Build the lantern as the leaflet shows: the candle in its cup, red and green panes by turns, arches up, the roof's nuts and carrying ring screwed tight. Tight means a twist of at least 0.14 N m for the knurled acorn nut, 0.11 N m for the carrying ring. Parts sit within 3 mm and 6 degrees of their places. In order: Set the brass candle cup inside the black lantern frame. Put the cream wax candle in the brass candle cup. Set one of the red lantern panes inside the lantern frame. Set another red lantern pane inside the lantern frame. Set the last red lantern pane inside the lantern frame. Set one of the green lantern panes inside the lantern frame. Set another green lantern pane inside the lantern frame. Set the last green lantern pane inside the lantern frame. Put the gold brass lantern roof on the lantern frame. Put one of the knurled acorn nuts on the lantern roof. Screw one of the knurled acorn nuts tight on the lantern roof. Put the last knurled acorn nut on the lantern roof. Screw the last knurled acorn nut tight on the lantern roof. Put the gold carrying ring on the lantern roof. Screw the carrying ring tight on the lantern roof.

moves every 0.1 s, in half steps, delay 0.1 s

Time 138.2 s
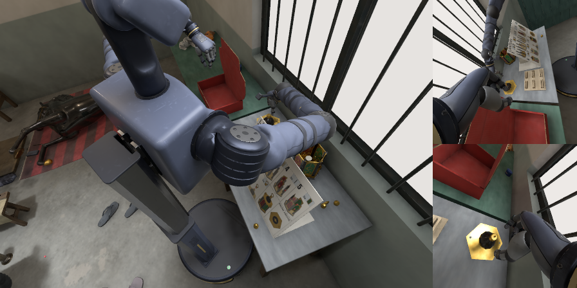C552 R544701455500600500492500600040t515509624i515584625m507543574r490540566l479539560e557628357 L469639475505600496426507567007t516469625i516438626m507456574r490460566l479461560e379595464

R500516503
hold
hold
hold
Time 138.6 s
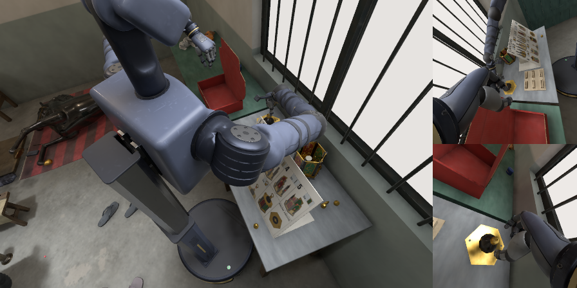C552 R543706458500600500493500600040t515509624i515584625m507543574r490540566l479539560e553630360 L469639474505600496426507567007t516469625i516438626m507456574r490460566l479461560e379595464

hold
Rt500499500i500501500
Rt500495501i501507501m499501511
Rt500487500i505514500m498514534
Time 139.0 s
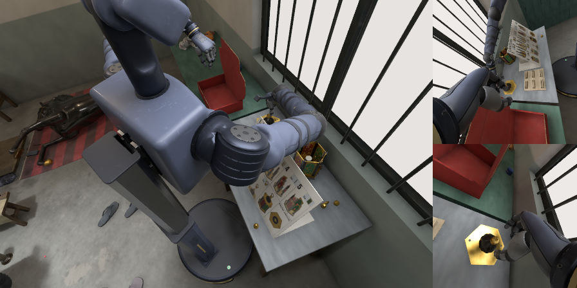C552 R543706458500600500493500600040t515509624i515584625m507543574r490540566l479539560e553630360 L469639475505600496426507567007t516469625i516438626m507456574r490460566l479461560e379595464

Rt500483499i506515500m499537546
Rt500484498i506513498m501557536
Ri504508498m502548516
Ri502503499m501527502
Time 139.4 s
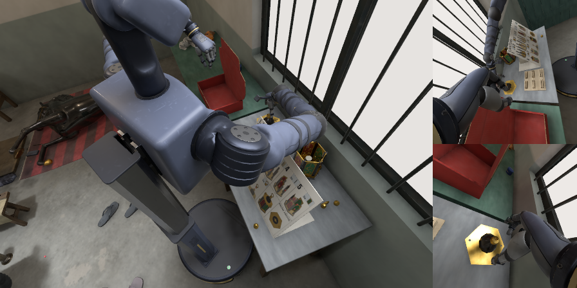C552 R543706458500600500493500600084t515491624i522603625m505578623r490540566l479539560e553630360 L469639474505600496426507567007t516469625i516438626m507456574r490460566l479461560e379595464

Rm500510499
hold
R500504500t500508501i500492500m500491500
R500512503t500512501i500488500m500487500
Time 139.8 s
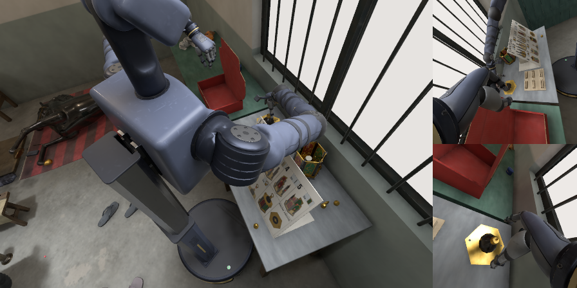C552 R543706458500600500493500600096t515488623i523604625m506606625r490540566l479539560e553630360 L469639474505600496426507567007t516469625i516438626m507456574r490460566l479461560e379595464

R500520503t500515501i500488500m500488500
R500522503499502501500t500513500i501489500m500488500
R499526501t500513500i500487500m500488500
R499530501t500513500i500488500m500488500
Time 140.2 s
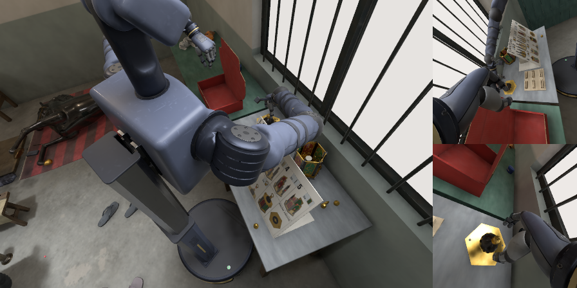C552 R543709459500600500493500600071t515504624i523589625m506591625r490540566l479539560e551632361 L469639474505600496426507567007t516469625i516438626m507456574r490460566l479461559e379595464

R501534501t500512500i500490500m500488500
R500534500t500504500i500499500m500498500
R501526499i500497500m500498500
R501514499t500502500i500495500m500495500
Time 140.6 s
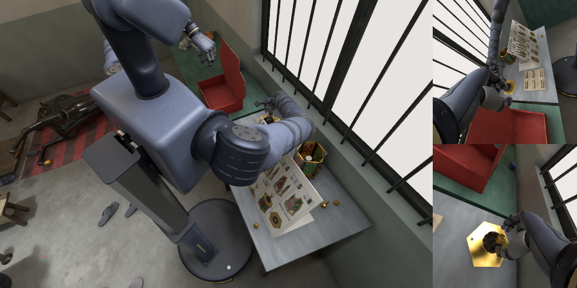C552 R543716459500600499493501600044t515517624i524576625m506577625r490540566l479539560e547636363 L469639474505600496426507567007t516469625i516438626m507456574r490460566l479461560e379595464

Rt500504500i500495500m500495500
Ri500495500m500495500
Rt500504500i500495500m500495500
Rt500504500i500495500m500495500
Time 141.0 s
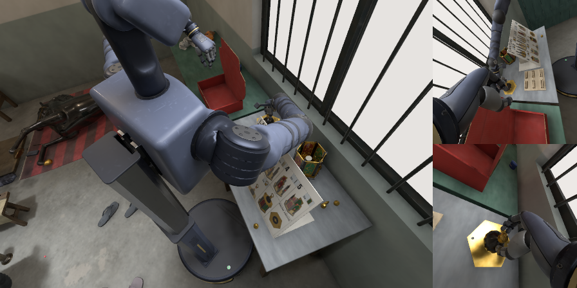C552 R543718459500600499493501600039t515519624i524572625m506573625r490540566l479539560e545636363 L469639474505600496426507567007t516469625i516438626m507456574r490460566l479461560e379595464

Rt500504500i500495500m500495500
Rt500504500i500495500m500495500
R500500500t500504500i500495500m500495500
Rt500505500i500494500m500495500
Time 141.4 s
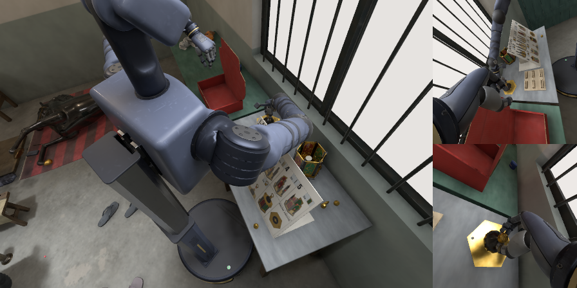C552 R543718459500600499493501600027t515524624i524565626m506566625r490540566l479539560e545636363 L469639474505600496426507567007t516469625i516438626m507456574r490460566l479461560e379595464

Rt500505500i500494500m500495500
Rt500505500i500499500m500495500
Rt500501500i500497499m500499500
Rt500509498i499494498m500497498r500500499l500500499
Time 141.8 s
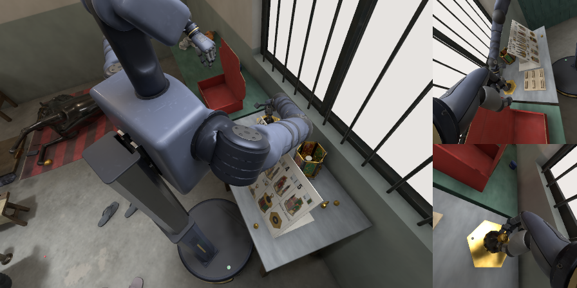C552 R543718459500600500493500600019t515527625i524561626m506561626r490540566l479539560e545636363 L469639474505600496426507567007t516469625i516438626m507456574r490460566l479461560e379595464

Rt501515495i499491497m500494496r500500497l500500497
R500498500l501500497
R500482500500504500500t501515495i498490497m500493497r500500497
R500458500501508499500t501515496m500493498r500500497l501501497e531476490
R501428499503518500500t502517495i498490497m500492497e547462483
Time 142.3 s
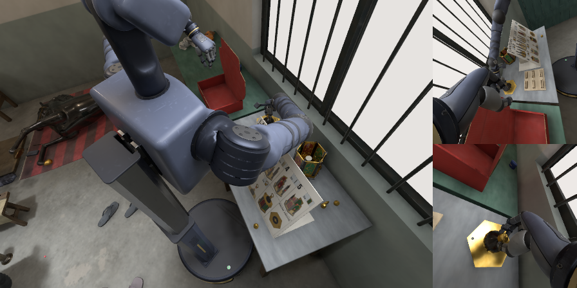C552 R543718459500600499494501600017t515529624i524560626m506561625r490540563l479539557e546636363 L469639475505600496426507567007t516469625i516438626m507456574r490460566l479461560e379595464

R500402494501532501500t502519494i498489496m499491496r500500497l500500498
R505390483499546501500t503521494i498488496r500500497l500500498
R510388471500554500500m499491496l500500498
R518396457500558500500r500501497
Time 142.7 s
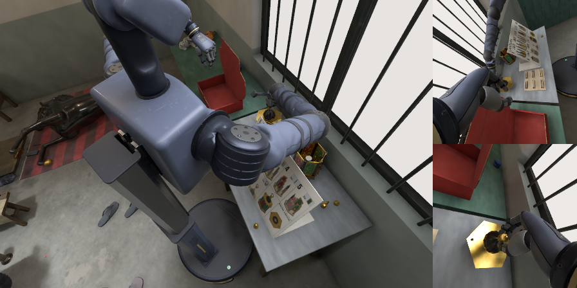C552 R543703458500600500511500599016t515529624i524560626m506560625r490540560l479540554e556628358 L469639475505600496426507567007t516469625i516438626m507456574r490460566l479461560e379595464

R524406444500562500500l500501499
R533426427499564501500e531482463
R538444416497564500500r499501499l500501499e529486459
R542462406497564500500e525496455
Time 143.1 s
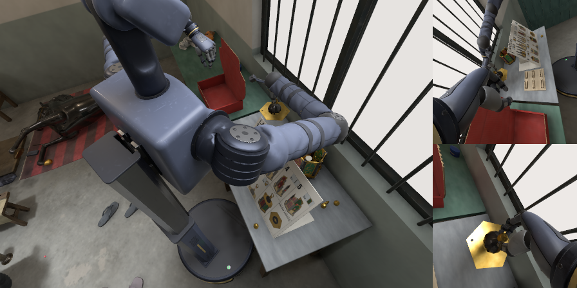C552 R548681446500600501557499582015t515530624i525560626m506560625r491541557l479541552e564624349 L469639475505600495426507567007t516469625i516438626m507456574r490460566l479461559e379595464

R546476401497564500500e522500452
R547486400497562500500r500502499l500501500e519504449
R547492400497558500500e517504448
R544496400497554500500e515506444
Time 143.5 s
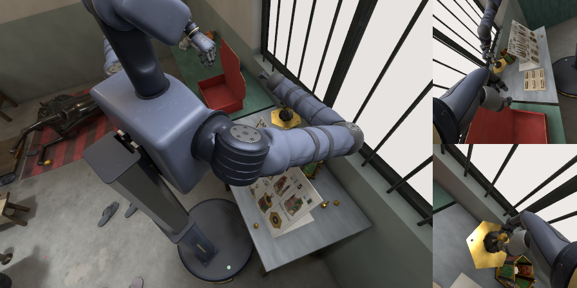C552 R558675426500600501588499548015t515530624i525560626m506560625r490542556l478541551e569624339 L469639474505600496426507567007t516469625i516438626m507456574r490460566l479461560e379595464

R544500400497548500500e514504440
R544502400497540500500e513500431
R543502399499534501500e514494424
R543504401499524501500i496487495e513490417
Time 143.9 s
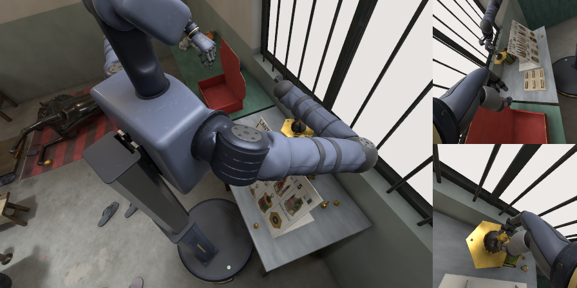C552 R568675405501600501599499515015t515530624i525560626m506560625r490543556l478542551e572625325 L469639475505600496426507567007t516469625i516438626m507456574r490460566l479461559e379595464

R542508406497514500500e508486413
R531512426497508500500e503488430
R517516454e500492455
R506512478
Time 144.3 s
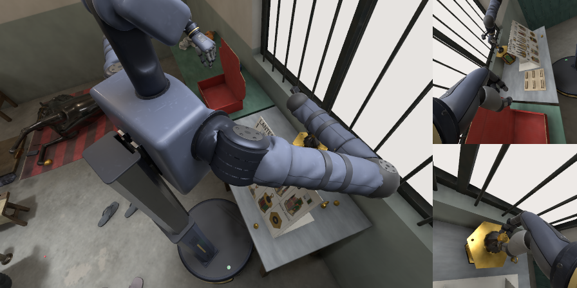C552 R576677385500600500600500502016t515530624i524560626m505560625r490543556l478542551e574622308 L469639474505600496426507567007t516469625i516438626m507456574r490460566l479461560e379595464

hold
hold
hold
hold
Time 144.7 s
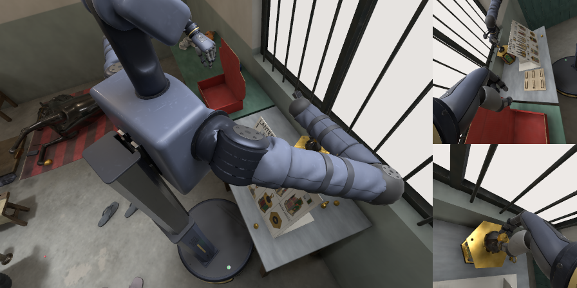C552 R577679383500600500600500502016t515530624i524560626m505560625r490543556l478542551e574622305 L469639475505600496426507567007t516469625i516438626m507456574r490460566l479461560e379595464

R499502499501504499500
R499506499500508497500
R497510500500506497500
R497512500
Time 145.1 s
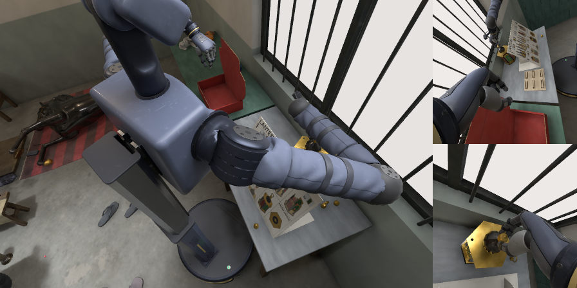C552 R577680383501600500600499499016t515530624i524560626m505560625r490543556l478542551e573623306 L469639474505600496426507567007t516469625i516438626m507456574r490460566l479461560e379595464

R499514499
R501512499
R500506500
hold
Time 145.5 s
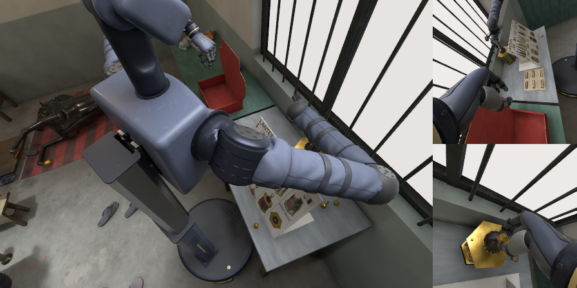C552 R577683383502600500600498498016t515530624i524560626m505560625r490543556l478542551e573625306 L469639475505600496426507567007t516469625i516438626m507456574r490460566l479461560e379595464

hold
hold
R499502499
R500510500t502515496i498490497m500494498
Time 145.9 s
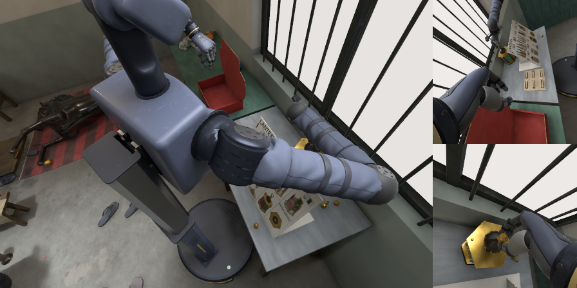C552 R577683383502600500600498498016t515530624i524560626m505560625r490543556l478542551e573625306 L469639475505600496426507567007t516469625i516438626m507456574r490460566l479461560e379595464

Rt501505499i499497499m500498499
Rt500499500i500501500m500501500
R497500500t500498500i500502500m500502500
Rt500497500i500503500m500503500
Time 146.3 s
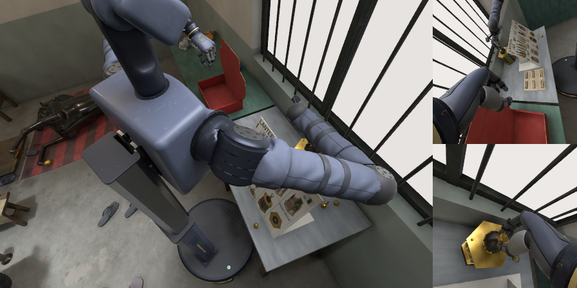C552 R577685383502600500600498498018t515528625i524561626m505561625r490543556l478542551e572625306 L469639474505600496426507567007t516469625i516438626m507456574r490460566l479461560e379595464

R500500500t500496500i500504500m500504500
Rt500494500i500510499m500509500r500498504l501498502
Rt500496500i500508499m501508500r500499503l500499503
Rm501505500r500498506l501498506
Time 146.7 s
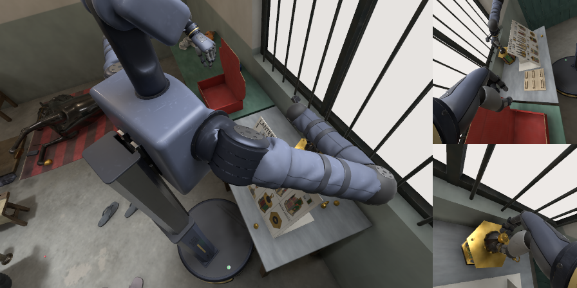C552 R577685383502600500600498498028t515524625i524567626m505567625r490543557l478541552e572625306 L469639474505600496426507567007t516469625i516438626m507456574r490460566l479461560e379595464

R500498500i500501500
R500484500r500500504l500500503
R500468500r500500502l500500502
R501462499t500501500r500500502l500500502
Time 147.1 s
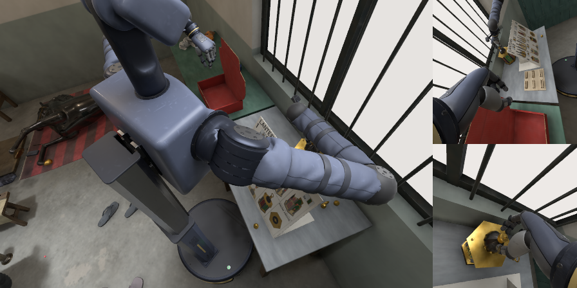C552 R577683383502600500600498498035t515522625i524572625m506572625r490541563l479540557e573625306 L469639474505600496426507567007t516469625i516438626m507456574r490460566l479461559e379595464

R499464499
R499470499500492500500r500500502
R500474500500482500500r500499501
R500468500500468500500r500499501e510466471
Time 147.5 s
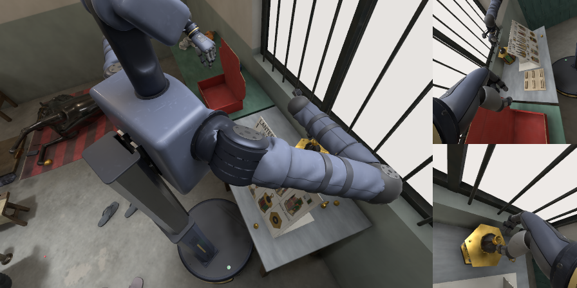C552 R577676383502600500600498500034t515522625i524572625m506572625r490541565l479539559e574622305 L469639474505600496426507567007t516469625i516438626m507456574r490460566l479461560e379595464

R500458500499454501500
R501448499499444501500
R500444497500440503500
R500446497500442503500
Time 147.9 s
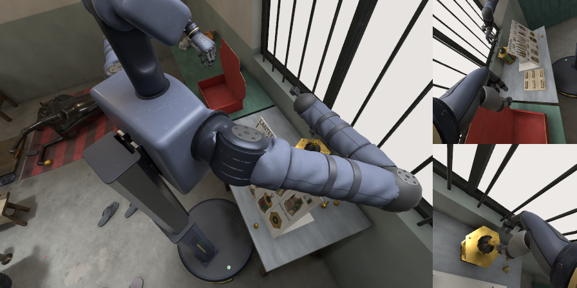C552 R577667383501600500595499531034t515523625i524572625m506572625r490540566l479540559e575614297 L469639474505600496426507567007t516469625i516438626m507456574r490460566l479461560e379595464

R499450499500446500500
R500460500500458500500
R500472500501470501500
R501486501501484501500
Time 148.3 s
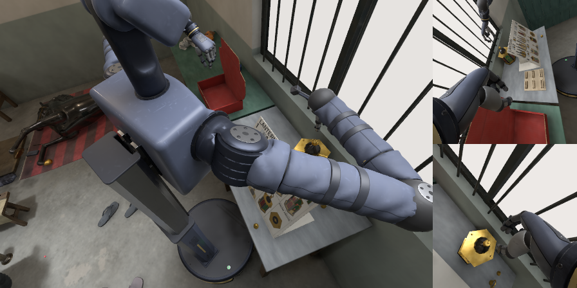C552 R577657382501600500577500564034t515523625i524572625m506572625r490540566l479540559e574607287 L469639474505600496426507567007t516469625i516438626m507456574r490460566l479461560e379595464

hold
hold
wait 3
R499502499
hold
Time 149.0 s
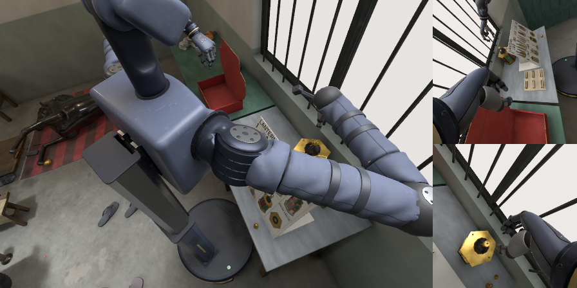C552 R577655383500600500572500570034t515523625i524572625m506572625r490540566l479540559e574605285 L469639474505600496426507567007t516469625i516438626m507456574r490460566l479461560e379595464

hold
hold
B497500497
B486500486
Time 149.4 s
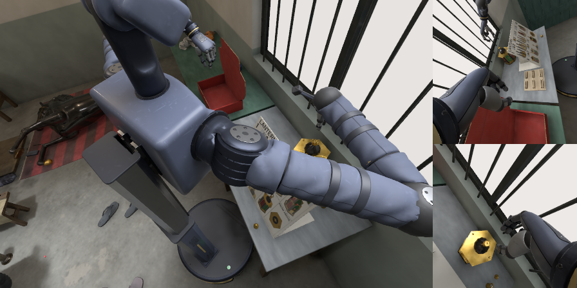C552 R577656383500600500572500570034t515523625i524572625m506572625r490540566l479540559e574606285 L469639474505600496426507567007t516469625i516438626m507456574r490460566l479461560e379595464

R500498497 B472501471
R496496489500500500500 L496494489 B459502456
L494492485 B449503446
B442503441
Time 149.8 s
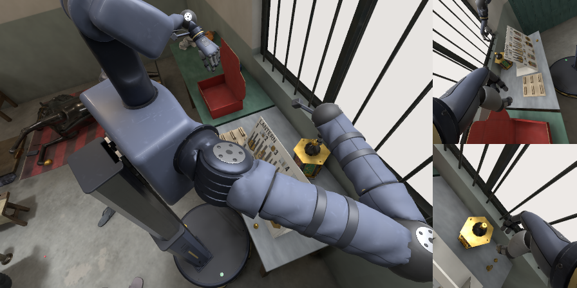C552 R572656361500600499578501562034t515523625i524572625m506572625r490540566l479540559e562605268 L473639463505600495433507574007t516469625i516438626m507456574r490460566l479461560e382595461

L498498496 B439503439
R498498503 B442503441
B449503447
B459502458
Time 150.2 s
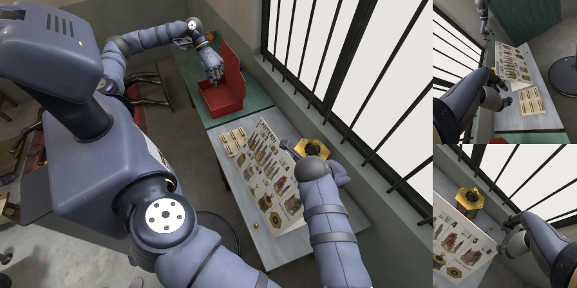C552 R554655319500600500588500547034t515523625i524572625m506572625r490540566l479540559e529605231 L476638437504600495447507585007t516469625i516438626m507456574r490460566l479461560e387595453

B472501473
R506504507 L504502506 B486500488
L504504510
hold
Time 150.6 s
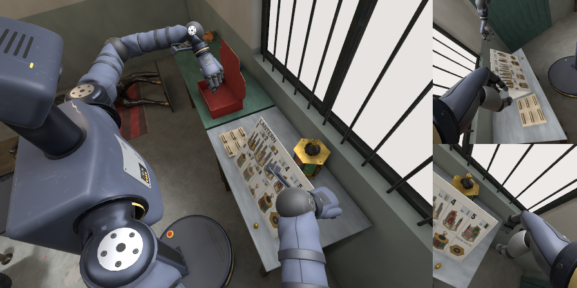C552 R545655304500600500591499541034t515523625i524572625m506572625r490540566l479540559e510605214 L475638427504600495453506588007t516469625i516438626m507456574r490460566l479461560e388595449

R504502506
hold
hold
hold
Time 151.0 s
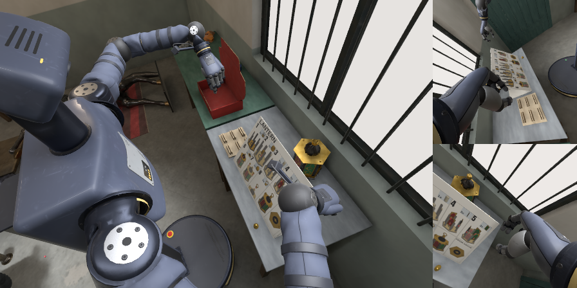C552 R546656306500600500591500541034t515523625i524572625m506572625r490540566l479540559e510606215 L476639429503600494453507588007t516469625i516438626m507456574r490460566l479461560e388595449

hold
hold
hold
R488520504500486500500i500499500m500499500
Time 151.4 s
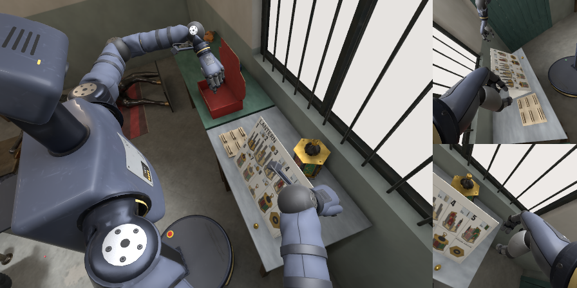C552 R546656305500600500591500541034t515523625i524572625m506572625r490540566l479540559e510606215 L476639429503600494453507588007t516469625i516438626m507456574r490460566l479461560e388595449

R472540504500470500500
R461556506500454500500
R458564509500440500500
R459568511500432500500
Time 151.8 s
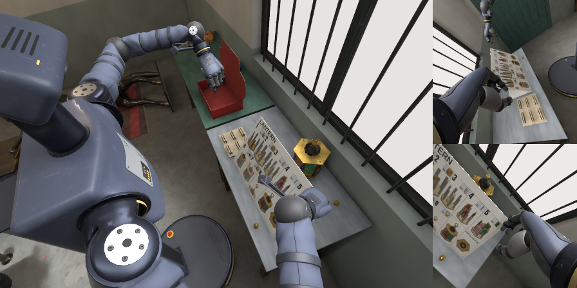C552 R540665307500600499578500563033t515523625i524571625m506571625r490540566l479540559e508607213 L475639428504600494453507588007t516469625i516438626m507456574r490460566l479461560e388595449

R459566511502430501500
R461564510502430501500
R459564509502432501500
R461564510500432500500
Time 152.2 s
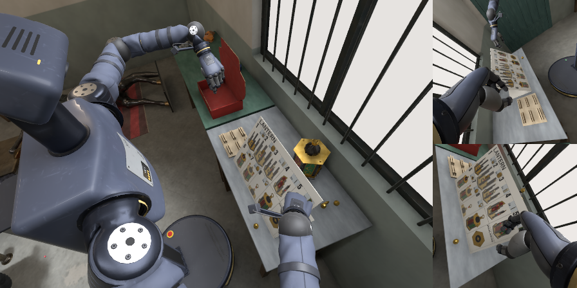C552 R531679309500600499537500593033t515523625i524571625m506571625r490540566l479540559e506608211 L476639429503600494453507588007t516469625i516438626m507456574r490460566l479461560e388595449

R462564508500430500500
R461564510500430500500e522520535
R457568511500430500500
R454578512502430501500
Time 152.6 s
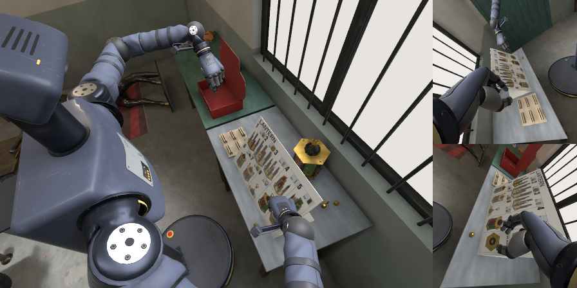C552 R523693311500600499487501599033t515523625i524571625m506571625r490540566l479540559e510612216 L476639428504600494453507588007t516469625i516438626m507456574r490460566l479461560e388595449

R451588510502436501500
R451590508500450500500
R455586505500466500500
R466570504501484498500
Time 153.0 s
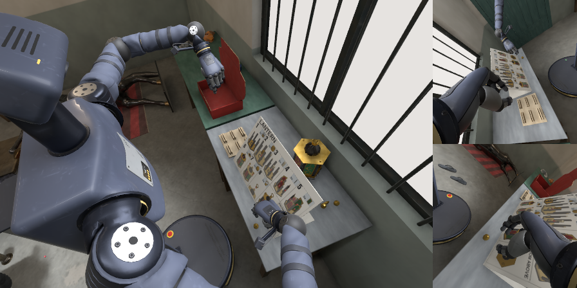C552 R512711314500600499448500585033t515523625i524571625m506571625r490540566l479540559e513623227 L476639429503600494453507588007t516469625i516438626m507456574r490460566l479461559e388595449

R480548502e500522517
R491524501500500500500
hold
hold
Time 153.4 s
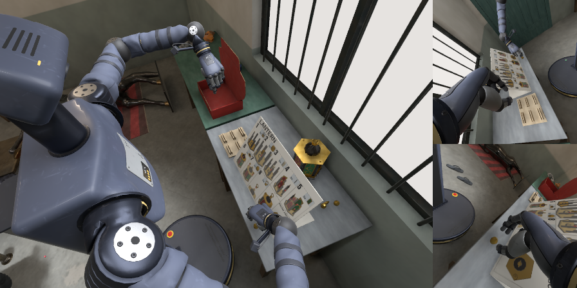C552 R509720314500600500444500583033t515523625i524571625m506571625r490540566l479540559e512629231 L475639429503600494453507588007t516469625i516438626m507456574r490460566l479461560e388595449

hold
hold
R498516499
R498534499
R499540502
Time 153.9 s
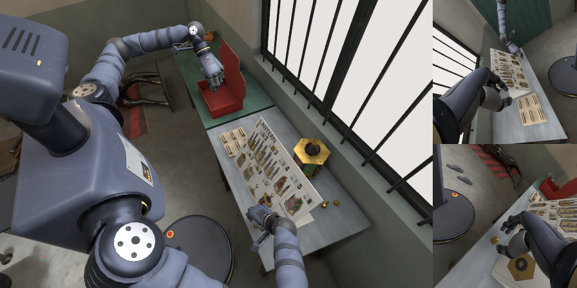C552 R508722314500600500444500583033t515523625i524571625m506571625r490540566l479540559e512629231 L476639429504600494453507588007t516469625i516438626m507456574r490460566l479461560e388595449

R499538502
R497534501
R498528499501500498500t500505500i500496500m500496500
R501516498t500506500i500495500m500495500
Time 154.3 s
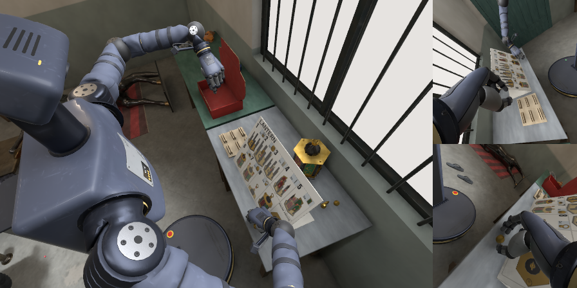C552 R508730314500600500444500583033t515523625i524571625m506571625r490540566l479540559e511634234 L476639429503600494453507588007t516469625i516438626m507456574r490460566l479461560e388595449

R501508498t500506500i500495500m500495500
Rt500505500i500495500m500495500
Rt500505500i500495500m500495500
Rt500505500i500495500m500495500
